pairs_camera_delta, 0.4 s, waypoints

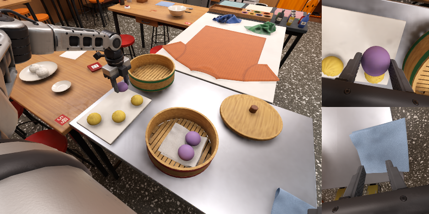R 382 267 358, -14 58 80, 80 54 -25, 40. L -177 -94 697, 0 67 74, 58 -60 54, 52. Base. Head 32 48. Camera 1321, 0 -67 -74

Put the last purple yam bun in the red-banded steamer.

R: position x=+0 y=+0 z=+0 rotation rx=+0.0 ry=+0.1 rz=+0.0 | L: position x=+38 y=+0 z=-58 rotation rx=+0.2 ry=-0.7 rz=-0.8 grip=-1 | base forward=+0 left=+0 turn_left=+0.0 | head pan=-0.1 tilt=-0.1
